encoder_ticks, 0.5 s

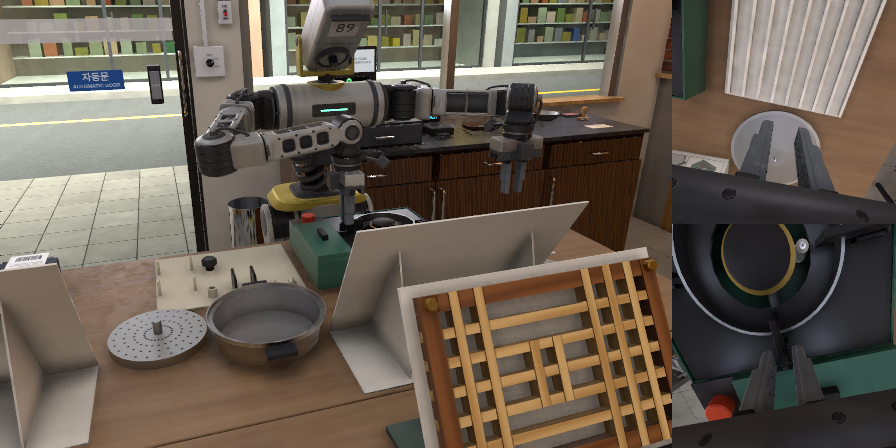R joints 81 25 -83 119 -96 96 3, 331 -41 109, 0 0 -100, 100 0 0, 18. L joints 88 65 -77 101 91 -102 36, 432 333 174, -1 0 -100, 1 100 0, 24. Torso joints 378. Base. Camera 1477 -443 564, -89 29 -36, 31 95 -1
2973,2330,1104,3398,961,3146,2085,18,3050,2788,1174,3200,3089,892,2452,24,378,0,0,2048

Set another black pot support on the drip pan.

3008,2392,1145,3419,1019,3179,1913,18,3050,2788,1174,3200,3089,892,2452,24,378,0,0,2048
